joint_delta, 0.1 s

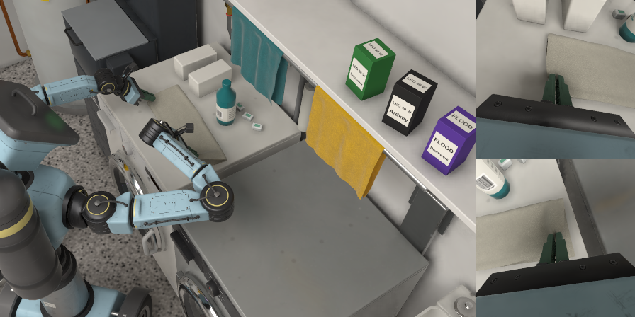R joints 98 77 -86 136 63 -108 102, 374 -403 57, 39 -47 -79, -77 -64 1, 4. L joints 90 -6 -91 48 -94 41 5, 636 -167 21, 48 -57 -67, -77 -64 0, 5. Torso joints 116. Camera -727 -746 1422, 63 11 -77, 21 -98 3

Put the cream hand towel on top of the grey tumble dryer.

R500500500500500500500502 L502499501500500502501495
